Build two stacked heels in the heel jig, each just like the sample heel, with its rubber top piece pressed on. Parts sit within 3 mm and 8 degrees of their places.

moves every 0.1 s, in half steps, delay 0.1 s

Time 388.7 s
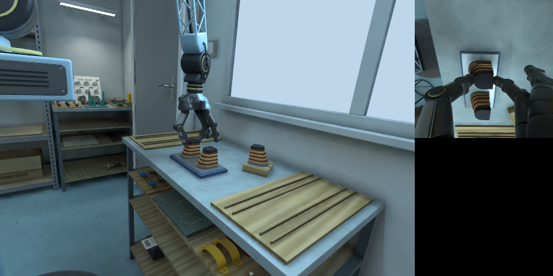C514 R488553454500600501582499557038t500468676i530594677m500529678r470595676e464376418

hold
R500500500
hold
R500498500
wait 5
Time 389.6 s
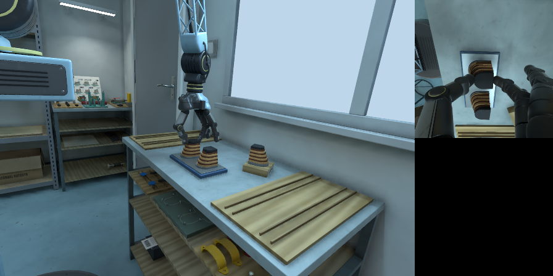C514 R488552454500600501582499557038t500468676i530594677m500529678r470595676e464376418

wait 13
R500498500
hold
R500496500
hold
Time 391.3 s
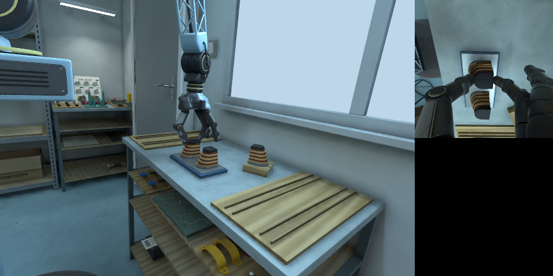C514 R488552454500600501582499557038t500468676i530594677m500529678r470595676e464376418

hold
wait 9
R500500500
hold
R500502500
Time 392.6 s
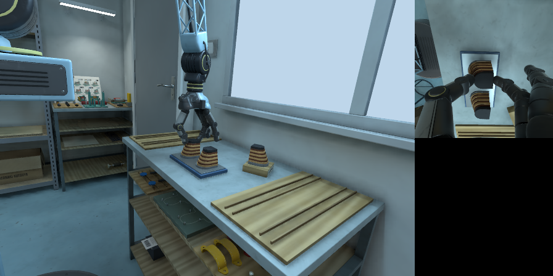C514 R488552454500600501582499557038t500468676i530594677m500529678r470595676e464376418

R500502500
hold
R502502501
hold
hold
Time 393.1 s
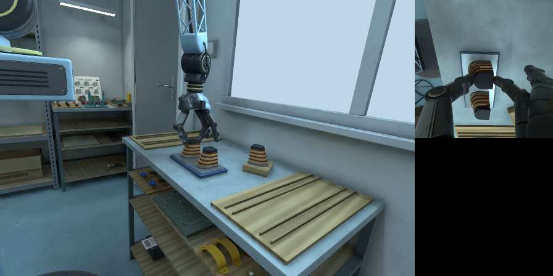C514 R488553454500600501582499557038t500468676i530594677m500529678r470595676e464376418

R500500500
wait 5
Rt500505499m500491498
Rt500501500m500498500
Rt500499500m500501500
hold
Rt500499500m500501500
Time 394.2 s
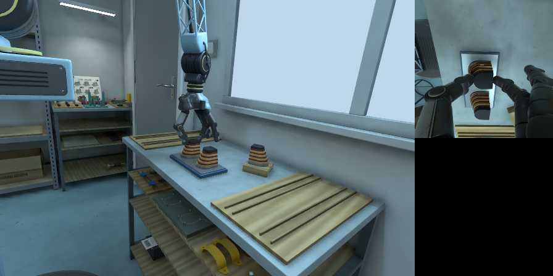C514 R488552454500600501582499557040t500467676i530594677m500530679r470595676e464376418

Rm500501500
Rt500496500m500504500
Rt500493500i500514493m500507500r500513493
Rt500492500i500520489r500517491
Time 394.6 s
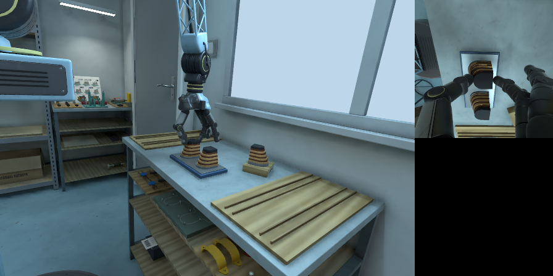C514 R488553454500600501582499557043t500465676i530594677m500531679r470595676e464376418

Rt500496500i500520488r500517490
Rt500499500i500515489r500515490
Rt500501500i500512491r500513490
Ri500509493r500510492
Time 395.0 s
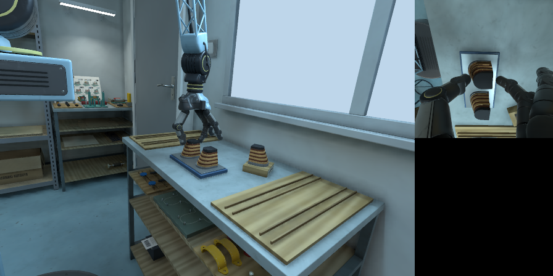C514 R488553454500600501582499557055t500459676i530615665m500537679r470614666e464376418

Rr500506495
hold
hold
Rr500501499
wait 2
R500494500t500498500m500502500
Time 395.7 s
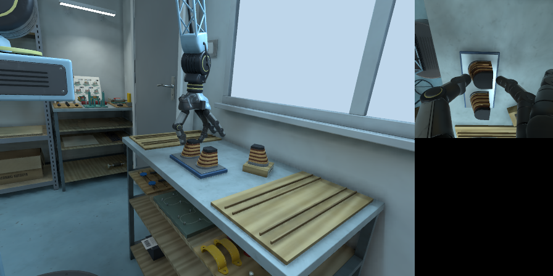C514 R488553454500600501582499557055t500460676i530624657m500537679r470624657e464376418

R500486500t500495500m500506500
R500472500t500491500m500509500
R498460501t500489500i500500499m500511500
R498450501t500488500m500512500
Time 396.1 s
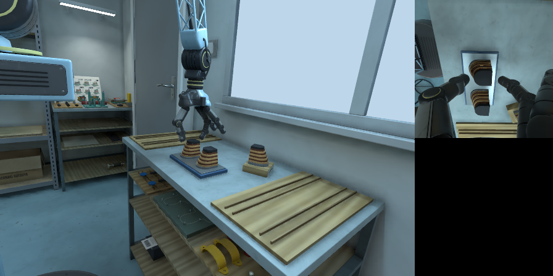C514 R488548454500600501582499557066t500454676i530624657m500544679r470625657e462374416

R495446505t500488500i500501499m500512500
R480450513t500487500i500503497m500512500
R465460521t500487500i500503497m500512500
R454468525t500487500i500505496m500512500
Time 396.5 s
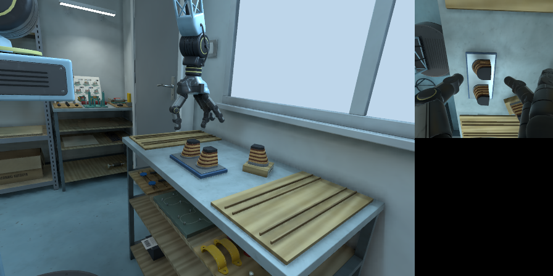C514 R485537456501600501582499557094t500441676i530621660m500558679r470625657e456366411

R447470525t500487499i500503497m500512499
R443470526t500488499m500511499
R443470528t500488500i500504496m500511499
R446470531t500489500i500503497m500511500
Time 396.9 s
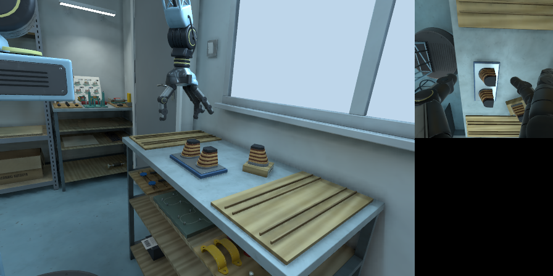C514 R473530462501600501582499557122t500427676i530620661m500572678r470625657e446361411

R448472529t500489500m500512500
R456474525t500490501m500511500
R465480521t500492501i500503497m500509500
R477486514t500495501
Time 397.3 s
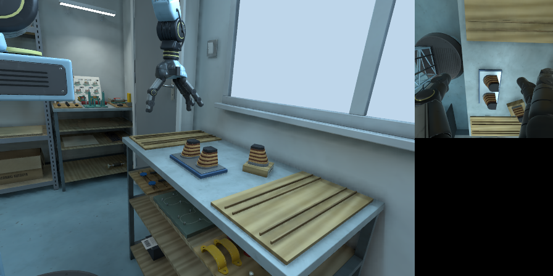C514 R463524468501600501582499557151t500413676i530619662m500587678r470625657e437358412

R485492508t500496499i500503497
R493496502t500497499i500503497
Ri500506494
hold
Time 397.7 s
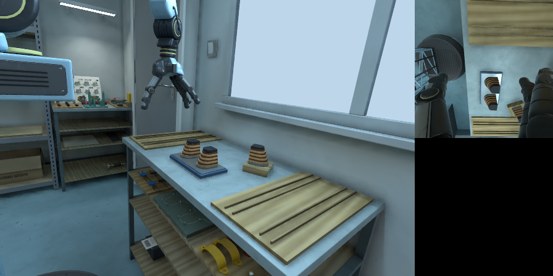C514 R460523469501600501582499557152t500409676i530617663m500591678r470625657e435356412

R500500500t500499500
hold
hold
hold
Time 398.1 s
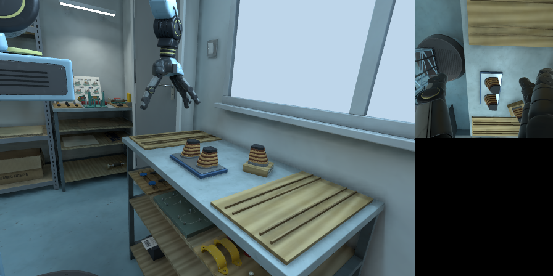C514 R460523469500600501582499557152t500407676i530619662m500591678r470625657e435356411

hold
hold
hold
hold
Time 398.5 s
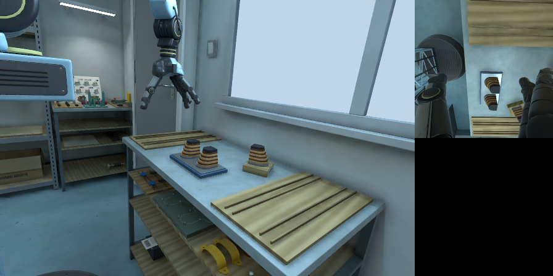C514 R460523469500600501582499557152t500407676i530619662m500591678r470625657e435356411

done
